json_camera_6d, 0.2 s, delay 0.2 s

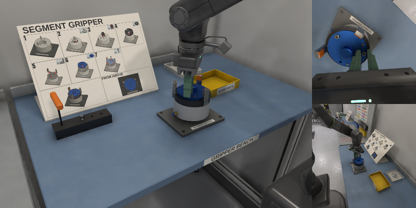R 93 -37 734, -1 86 51, -31 48 -82, 15. Base. Camera 459, 1 -86 -51
{"arm": {"position": [0.093, -0.037, 0.734], "rotation": [0.951, 0.164, -0.261, -0.308, 0.485, -0.819], "gripper": 0.015}, "base": [0.000, 0.000, 0.000]}

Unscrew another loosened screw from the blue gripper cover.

{"arm": {"position": [0.093, -0.037, 0.734], "rotation": [0.952, 0.163, -0.260, -0.307, 0.485, -0.819], "gripper": 0.000}, "base": [0.000, 0.000, 0.000]}
